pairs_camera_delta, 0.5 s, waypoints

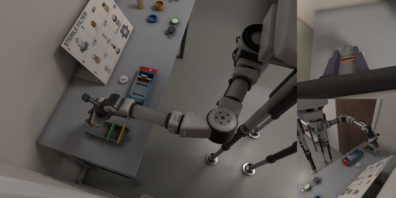R -255 76 940, -61 25 75, 17 -88 43, 31. Base. Camera 1778, -4 -45 -89

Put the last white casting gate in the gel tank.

position x=+81 y=-51 z=+11 rotation rx=-2.0 ry=-15.6 rz=-31.4 grip=-31 | base forward=+0 left=+0 turn_left=+0.0
